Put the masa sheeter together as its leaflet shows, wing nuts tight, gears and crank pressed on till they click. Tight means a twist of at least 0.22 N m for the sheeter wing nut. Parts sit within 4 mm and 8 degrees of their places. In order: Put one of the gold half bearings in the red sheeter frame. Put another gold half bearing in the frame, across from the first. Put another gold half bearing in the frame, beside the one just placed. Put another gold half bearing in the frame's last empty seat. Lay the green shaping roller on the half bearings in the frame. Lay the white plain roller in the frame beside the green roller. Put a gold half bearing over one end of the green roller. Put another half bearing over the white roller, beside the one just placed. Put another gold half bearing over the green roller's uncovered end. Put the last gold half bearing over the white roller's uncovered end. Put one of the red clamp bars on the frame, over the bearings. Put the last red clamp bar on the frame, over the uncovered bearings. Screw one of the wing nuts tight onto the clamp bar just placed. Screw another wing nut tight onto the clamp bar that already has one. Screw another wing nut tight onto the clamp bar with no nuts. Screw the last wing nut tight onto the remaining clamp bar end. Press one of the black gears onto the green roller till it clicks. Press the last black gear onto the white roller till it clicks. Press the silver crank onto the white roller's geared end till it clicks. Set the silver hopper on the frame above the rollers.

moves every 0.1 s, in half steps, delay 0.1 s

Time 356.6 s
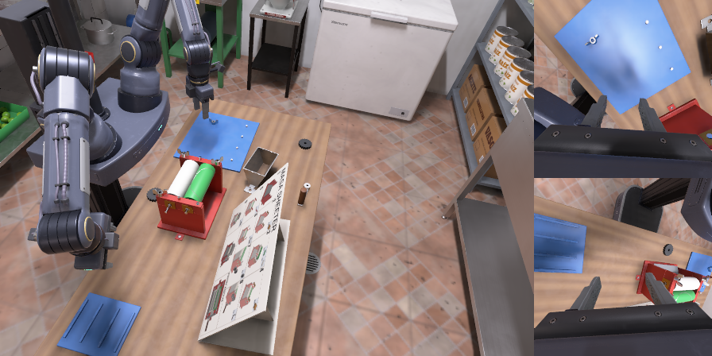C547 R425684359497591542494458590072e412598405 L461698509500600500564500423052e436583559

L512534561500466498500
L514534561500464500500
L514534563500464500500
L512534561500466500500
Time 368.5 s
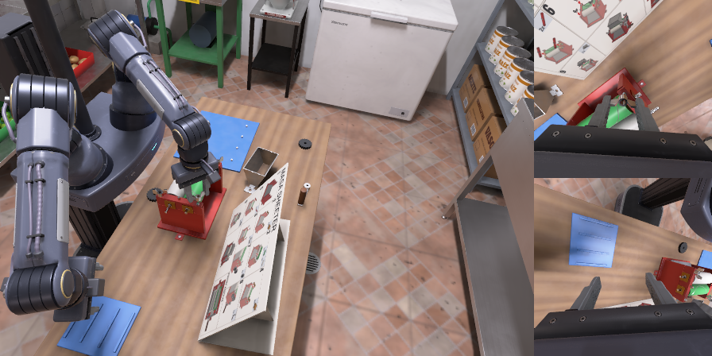C547 R425683333497591542494458590072e412598379 L470690405500600500417500445039e419604457

hold
hold
L497500503
L497504505
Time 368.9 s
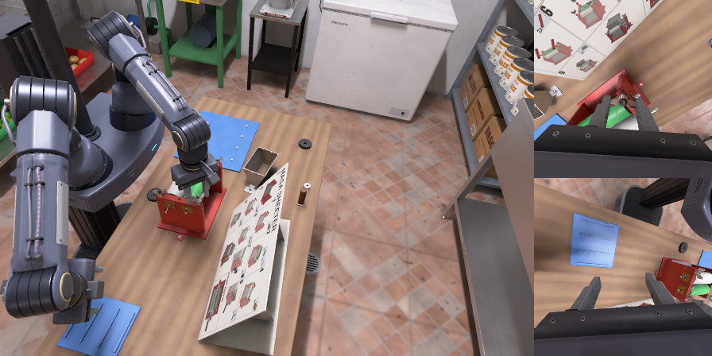C547 R425684333497591542494458590072e412598378 L470690404500600500417500445039e418604457

L497508505
L497508505
L497508503
L499504504
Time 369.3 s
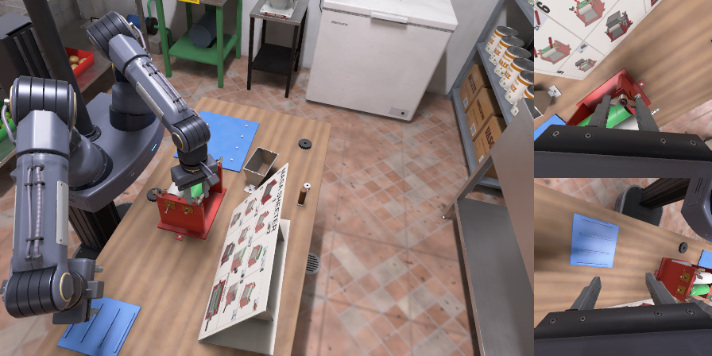C547 R425684333497591542494458590072e412598378 L470692405500600500417500445039e418604457

L499502504
L499502504
L498502501
L498502501
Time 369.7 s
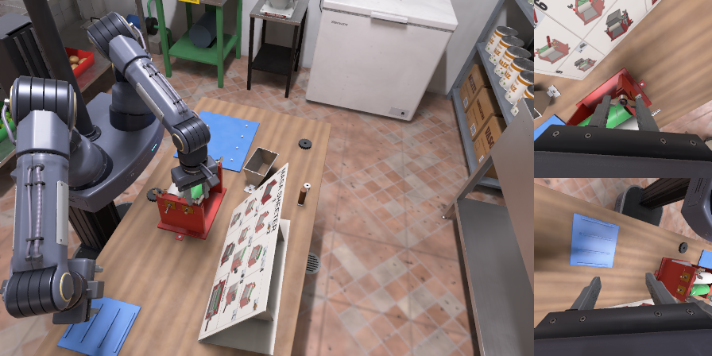C547 R425684333497591542494458590072e412598378 L470693405500600500416500445039e418604457

L500502502
hold
L499502504
hold
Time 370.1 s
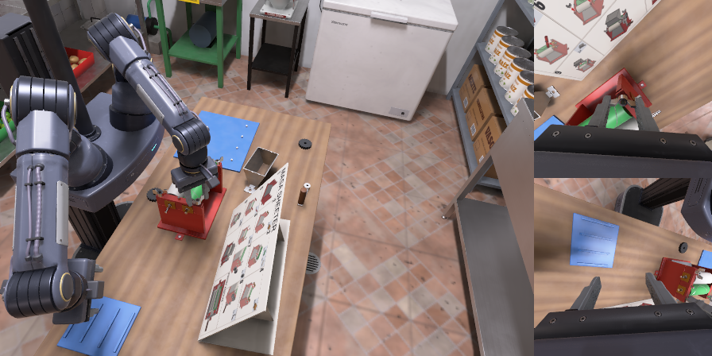C547 R425684333497591542494458590072e412598379 L470694405500600500416500445039e419605457

L499498504
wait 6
L499500504500512500500
L499500504500534500500
L499502504500558500500
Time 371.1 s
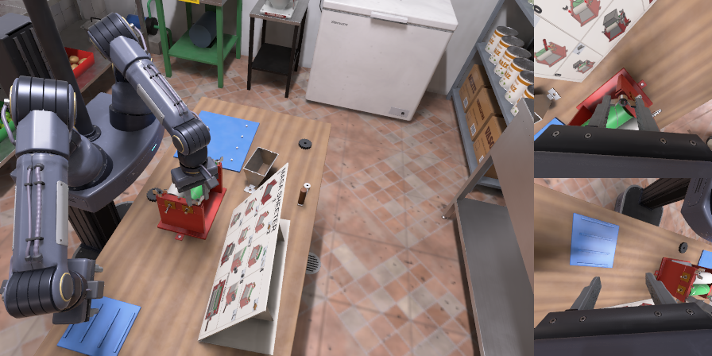C547 R425684333497591542494458590072e412598379 L470694405500600500411500455039e419604457

L499502504500580500500
L499502504500592500500
L499502504500592500500
L499500504500596500500
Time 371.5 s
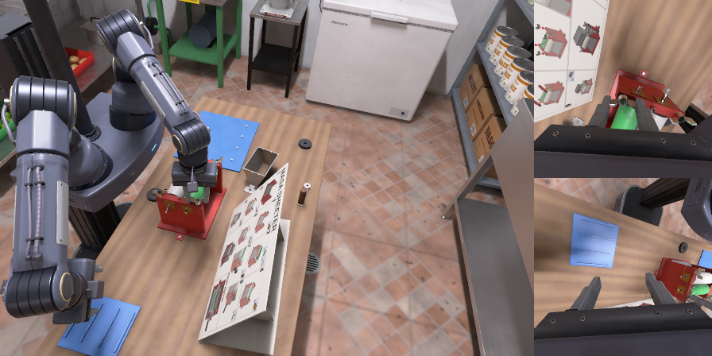C547 R425684333497591542494458590072e412598378 L470694405500600500401500516039e424602460

L499500504500596500500
L499502504500596500500
L497502503500596500500
L497500503500594500500
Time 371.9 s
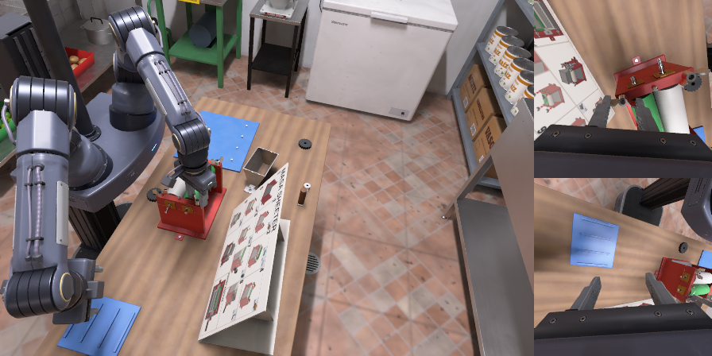C547 R425684333497591542494458590072e412598378 L470694405500600500436500577039e430601464

L497500503500594500500
L497502503500594500500
L497502503500594500500
L497500503500594500500
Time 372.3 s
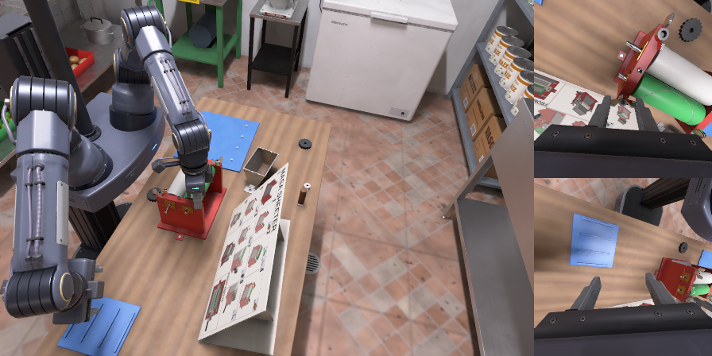C547 R425684333497591542494458590072e412598379 L470694405500600500501500600039e436601467

L497500505500596500500
L497502505500594500500
L497502505500594500500
L497502505502594500500
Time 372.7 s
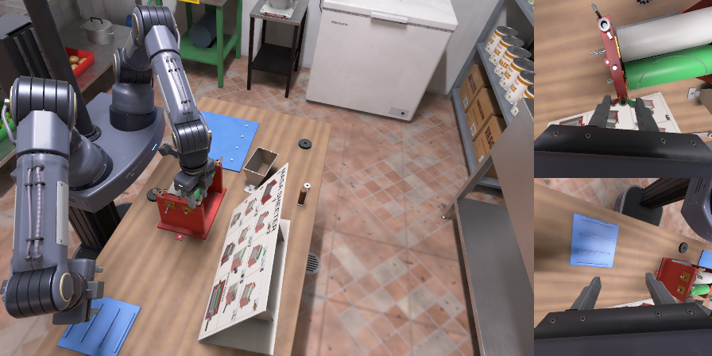C547 R425684333497591542494458590072e412598379 L470694405500600500566500575039e442602471

L497500505502594500500
L499500506502594500500
L499502506502594500500
L499502506502596500500
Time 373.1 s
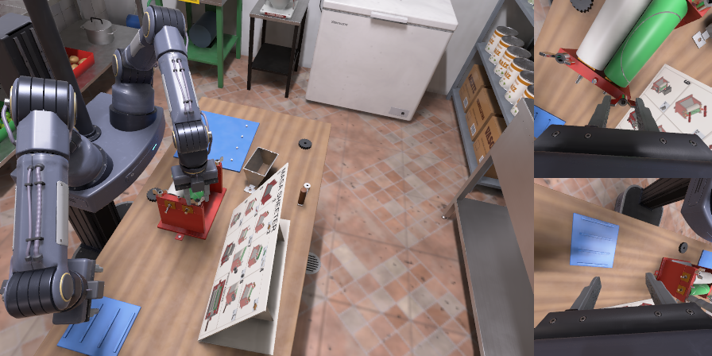C547 R425684333497591542494458590072e412598379 L470694405500600500599500514039e447603473

L499502506502596500500
L499502506502596500500
L499502506502594500500
L499502506500596500500
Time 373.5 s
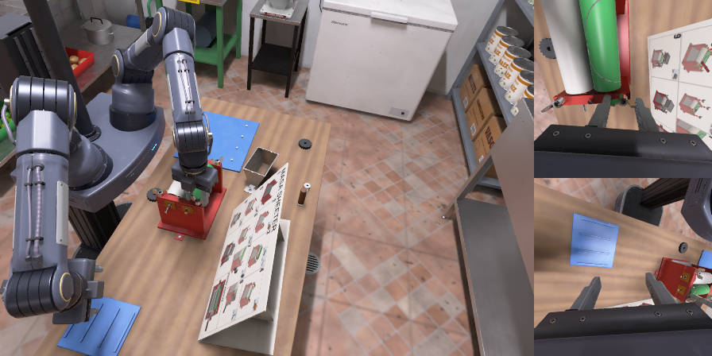C547 R425684333497591542494458590072e412598379 L470694405500600500585500447039e452606476

L499500506500596500500
L499502506502596500500
L499502506502594500500
L499502506500592500500
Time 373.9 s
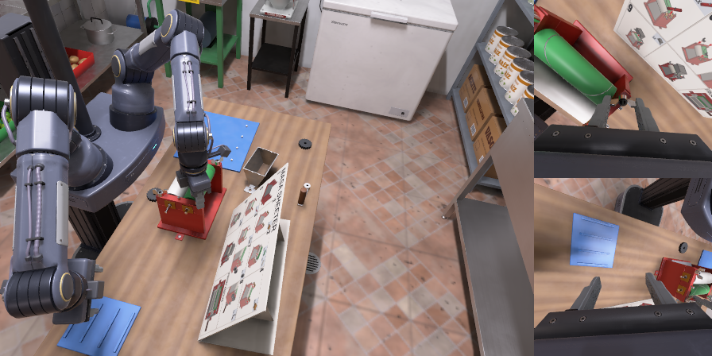C547 R425684333497591542494458590072e412598379 L470694405500600500528500404039e457608478

L499502504500594500500
L499502504500596498500
L499502504500594500500
L499500504500594500500
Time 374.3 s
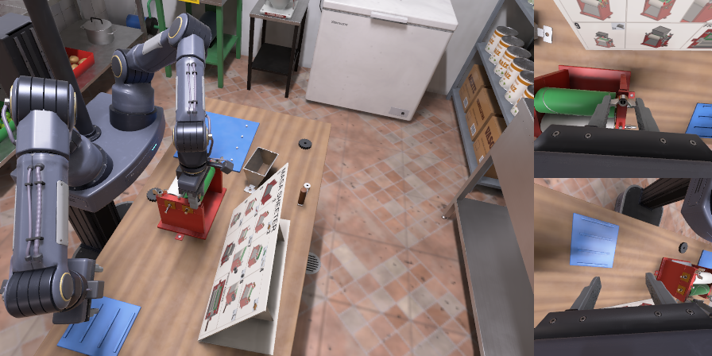C547 R425684333497591542494458590072e412598379 L469694405500600500460500409039e461612479

L499502504500592500500
L499502504500576500500
L499500504500556500500
L499500504500530500500
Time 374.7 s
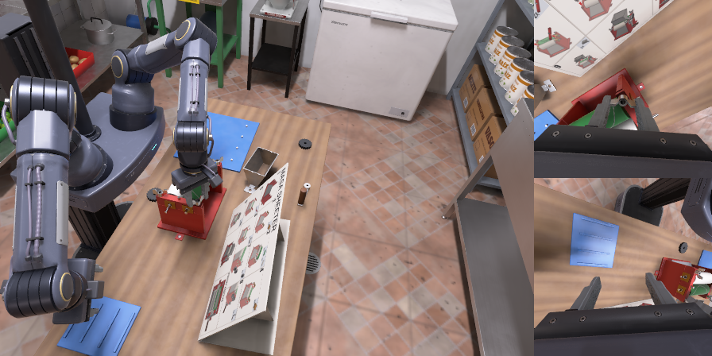C547 R425684333497591542494458590072e412598378 L470694405500600500417500445039e464615481

L499500504500510500500
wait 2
L499500504500498500514
L499500504500498500510
hold
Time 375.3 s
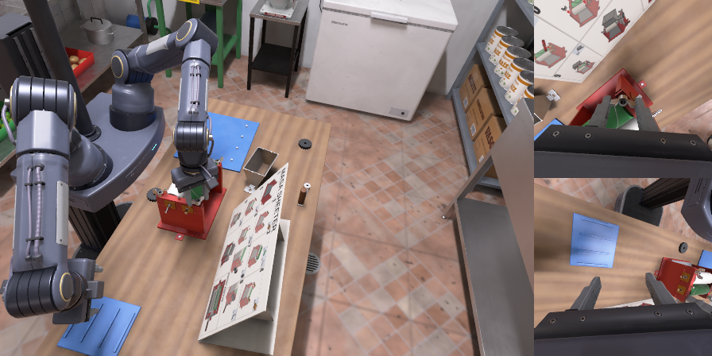C547 R425684333497591542494458590072e412598378 L470694405500600500414500448039e465615481

hold
L498500501500496500500
L498498501500478500500
L498498501500456500500
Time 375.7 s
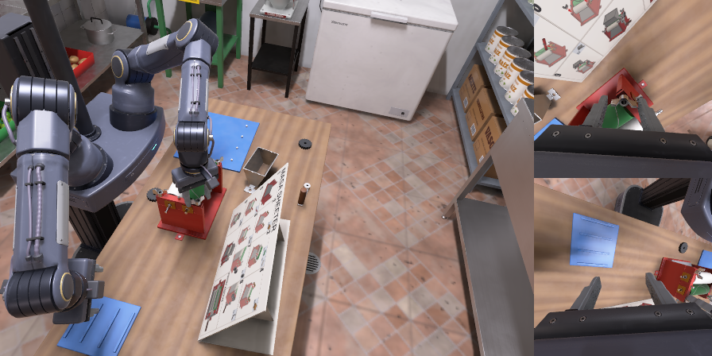C547 R425684333497591542494458590072e412598378 L470695405500600500416500446049e464615481

L500498502500428498500
L498498501500406498500
L497498503500398500500
L499498504500396500500
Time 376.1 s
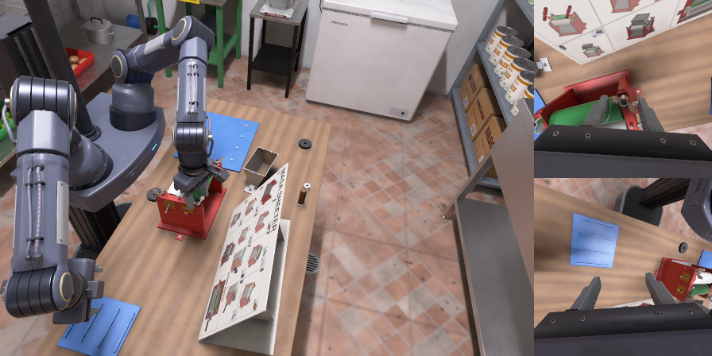C547 R425684333497591542494458590072e412598378 L469694405500600500459500409049e460611479

L500498502500394500500
L500498502498396500500
L500498502500398500500
L499498504500396500500
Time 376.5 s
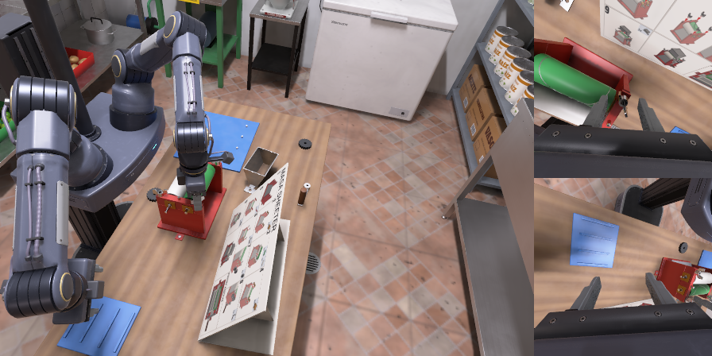C547 R425684333497591542494458590072e412598378 L470694405500600500535500407049e456608477

L498498501500394498500
L497498503500394500500
L498498501500394500500
L500498502500396500500
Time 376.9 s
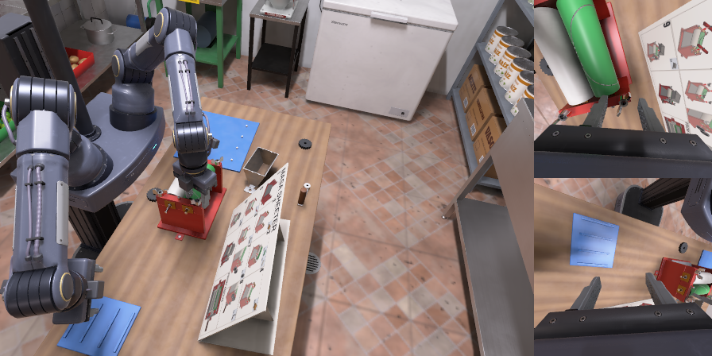C547 R425684333497591542494458590072e412598378 L470694405500600500591500459049e450605475

L500498502500394500500
L499498504500396500500
L499498504500396500500
L498498501500396500500
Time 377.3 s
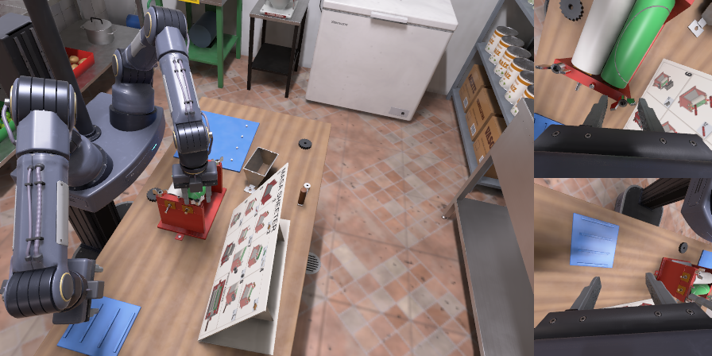C547 R425684333497591542494458590072e412598378 L470694405500600500593500536049e444602472

L498498501500396500500
L499498504500396500500
L499500504500394500500
L500500502500396498500
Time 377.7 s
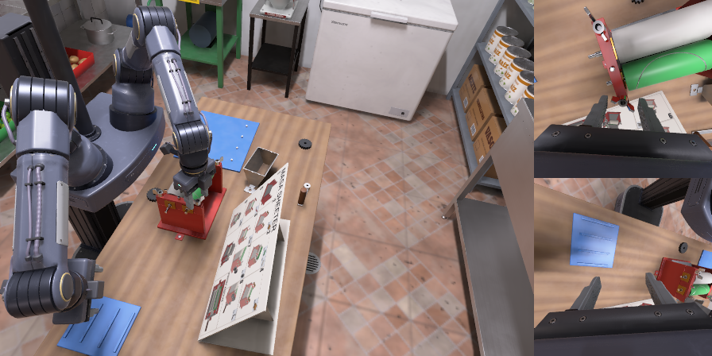C547 R425684333497591542494458590072e412598378 L470694405499600500541500591049e438601469

L500498502500394498500
L498498501500396500500
L499498504498394500500
L499498504498398500500
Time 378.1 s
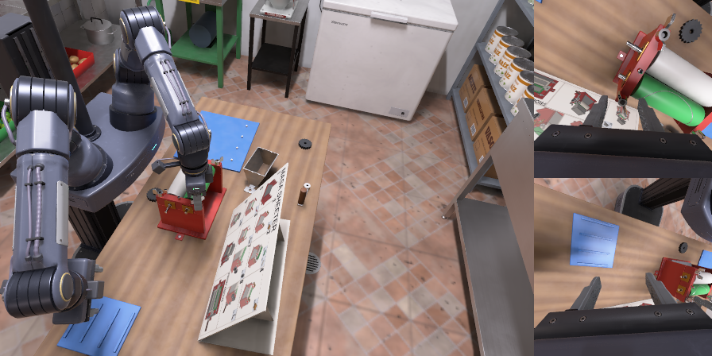C547 R425684333497591542494458590072e412598378 L470694405500600500464499593049e432601465

L499498504500394500500
L498498501500394500500
L498498501500394500500
L497498503500394500500
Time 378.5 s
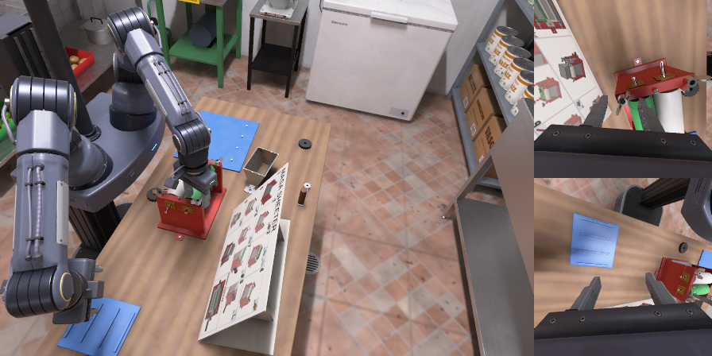C547 R425684333497591542494458590072e412598378 L470694405500600500409500541049e426602461

L499498504500394500500
L500500502500398498500
L500500502500418498500
L500498502500440500500
